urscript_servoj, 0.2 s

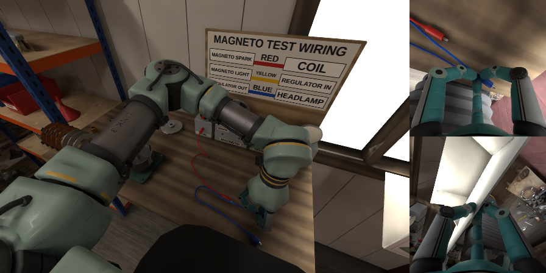R joints 157 64 -134 80 -128 148 -49, 389 -524 322, 0 0 -100, -100 2 0, 0, tips 0 -11 146, 4 2 146, -5 2 145. L joints 98 10 -102 115 -108 91 37, 346 -21 40, -10 2 -99, 78 -63 -9, 9, tips 0 13 132, 10 -5 130, -11 -8 132. Torso joints 305. Base. Head 23 42. Camera 103 29 507, 69 29 -67, 38 -92 0
servoj([2.7320, 1.1170, -2.3395, 1.3932, -2.2379, 2.5748, -0.8592]) # right
rq_move(255) # right
set_thumb([0.000, -0.011, 0.146]) # right
set_index([0.004, 0.002, 0.146]) # right
set_middle([-0.005, 0.002, 0.145]) # right
servoj([1.7172, 0.1671, -1.7752, 2.0043, -1.8882, 1.5967, 0.6424]) # left
rq_move(239) # left
set_thumb([0.000, 0.013, 0.132]) # left
set_index([0.010, -0.005, 0.130]) # left
set_middle([-0.011, -0.008, 0.132]) # left
set_torso([0.305])
set_base([0.000, 0.000, 0.0000])
set_head([0.3948, 0.7276])

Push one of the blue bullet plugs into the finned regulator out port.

servoj([2.7353, 1.1179, -2.3392, 1.3942, -2.2387, 2.5754, -0.8593]) # right
rq_move(194) # right
set_thumb([0.000, 0.015, 0.129]) # right
set_index([-0.027, -0.016, 0.116]) # right
set_middle([0.026, -0.015, 0.116]) # right
servoj([1.7742, 0.1445, -1.7111, 1.9638, -1.8229, 1.6470, 0.6690]) # left
rq_move(255) # left
set_thumb([0.000, 0.011, 0.131]) # left
set_index([0.009, -0.005, 0.129]) # left
set_middle([-0.008, -0.004, 0.130]) # left
set_base([0.000, 0.000, -0.0001])
set_head([0.3933, 0.7275])
